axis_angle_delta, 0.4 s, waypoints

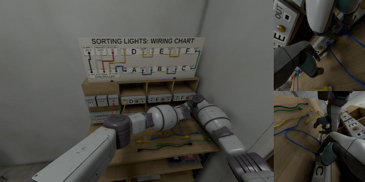R 848 -347 61, 40 8 -91, -8 100 5, 1, tips 22 43 153, 27 73 155, 9 56 79. L 776 -203 54, -1 39 -92, -96 -27 -10, 15, tips 21 -33 153, 23 -83 155, 9 -54 93. Base. Head 0 29. Camera 156 0 696, 88 0 -48, 0 -100 0

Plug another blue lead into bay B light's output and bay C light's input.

right position: 0.4 0.1 0.0; rotation: 0.30 -0.06 0.95 0.1; gripper: 0.0; thumb: 0.3 3.0 -1.2; index: 0.2 -2.9 -1.3; middle: 0.0 0.0 0.0
left position: 0.0 0.0 0.0; gripper: 1.5; thumb: -0.1 0.0 0.0; index: 0.0 0.0 0.0; middle: 0.0 0.0 0.0
base: 0.0 0.0 0.0
